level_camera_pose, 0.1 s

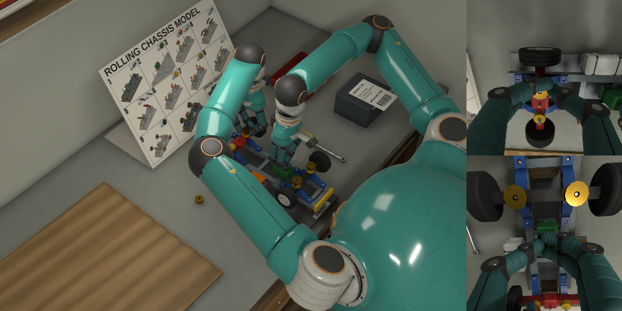R 114 1208 1074, 0 100 0, -62 0 -78, 0, tips 0 -8 144, 12 4 143, -12 4 143. L 27 1201 1181, 0 100 0, 77 0 -64, 4, tips 0 12 145, 12 3 138, -12 -21 151. Base. Camera 1315, -1 74 67, 100 1 0
R529802519500600500438500422000t500500500i500500500m500500500 L507800545500600500577500436004t500500500i500500500m500500500 B500500500

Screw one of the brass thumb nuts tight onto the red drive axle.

R528804518500600500438500422000t500504499i500502501m500502501 L505800545500600500582500443008t500502499i500496500m500496499
